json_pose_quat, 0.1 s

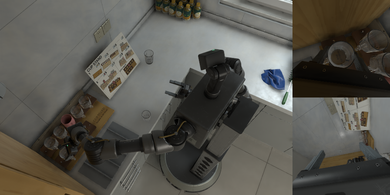R 343 -84 195, 90 39 20, 12 21 -97, 110. L 611 653 93, 29 59 -76, 90 -43 1, 75. Base. Camera -80 587 1468, 34 -35 -87, -78 -63 -5
{"right": {"position": [0.343, -0.084, 0.195], "rotation": [0.675, -0.502, 0.387, -0.378], "gripper": 0.110}, "left": {"position": [0.611, 0.653, 0.093], "rotation": [0.183, -0.793, -0.499, -0.297], "gripper": 0.075}, "base": [0.000, 0.000, 0.000]}

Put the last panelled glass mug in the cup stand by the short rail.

{"right": {"position": [0.342, -0.084, 0.195]}, "left": {"position": [0.612, 0.652, 0.091], "rotation": [0.183, -0.793, -0.499, -0.298], "gripper": 0.089}}
